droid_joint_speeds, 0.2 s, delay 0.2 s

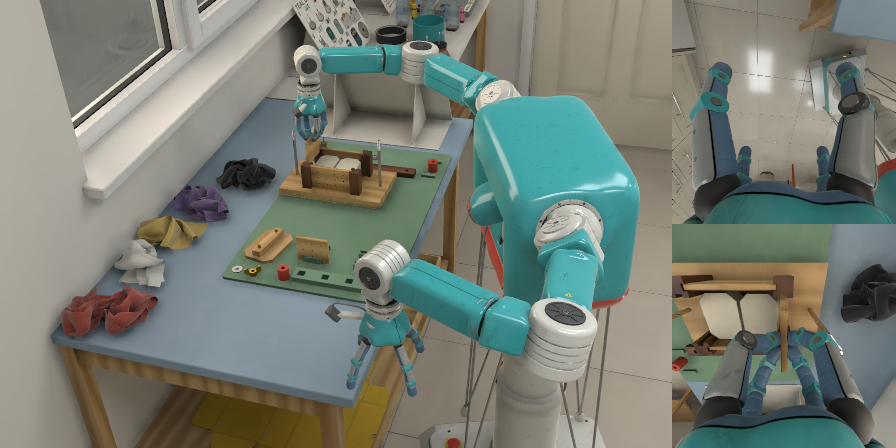R joints 59 78 -48 70 91 -93 73, 496 -547 163, 2 5 -100, 38 -92 -3, 9, tips 0 -11 122, 11 0 122, 0 11 123, -11 0 122. L joints 66 92 -52 117 -77 93 -18, 384 397 217, 0 0 -100, 51 -86 0, 126, tips 0 73 123, 73 0 123, 0 -73 123, -73 0 123. Torso joints 402. Base. Camera 460 1419 1224, -1 -82 -57, -100 5 -6

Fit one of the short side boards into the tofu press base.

[0.01, -0.02, -0.03, 0.06, -0.07, 0.00, 0.11, 1.00, 0.000, 0.000, 0.000, 0.000, 0.000, 0.000, 0.000, 0.000, 0.000, 0.000, 0.000, 0.000, 0.00, 0.00, 0.00, 0.00, 0.00, 0.00, 0.00, 0.00, 0.000, 0.000, 0.000, 0.000, 0.000, 0.000, 0.000, 0.000, 0.000, 0.000, 0.000, 0.000, 0.000, 0.000, 0.000, 0.00]
